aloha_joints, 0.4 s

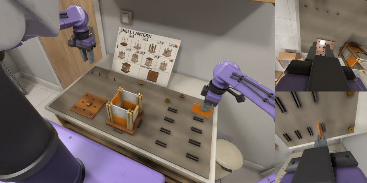R joints 128 47 50 92 -37 -95 -22, 541 -282 120, 1 0 -100, 100 -9 1, 2. L joints 141 52 47 88 -25 -113 62, 521 341 216, 0 0 -100, 0 -100 0, 32. Torso joints 724. Base. Camera 39 -136 626, 65 26 -71, 40 -92 3
[2.457, 0.909, 0.828, 1.541, -0.430, -1.967, 1.090, 0.34, 2.232, 0.828, 0.875, 1.611, -0.643, -1.663, -0.390, 0.02, 0.724, 0.000, 0.000, 0.000]

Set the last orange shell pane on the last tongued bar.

[2.456, 0.911, 0.828, 1.544, -0.433, -1.964, 1.091, 0.34, 2.376, 0.718, 0.836, 1.726, -0.519, -1.643, 0.063, 0.00, 0.725, 0.000, 0.000, 0.000]
